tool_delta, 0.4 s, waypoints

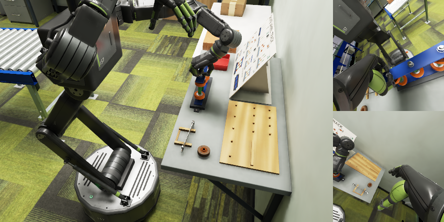R 4 318 709, 0 100 0, 96 0 -27, 96, tips 15 -12 123, 21 106 124, 4 106 125, -13 107 122, -28 104 102. L 126 657 950, 0 100 -1, 99 0 -16, 2, tips 22 -34 105, 19 -57 107, 7 -44 63, -10 -42 56, -22 -42 51. Base. Camera 1599, -2 67 75, 100 3 0

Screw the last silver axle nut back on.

R499500500500500500500 L498498500501501558499t500501500i500499500m500500500r501500500l501501501 B500500500
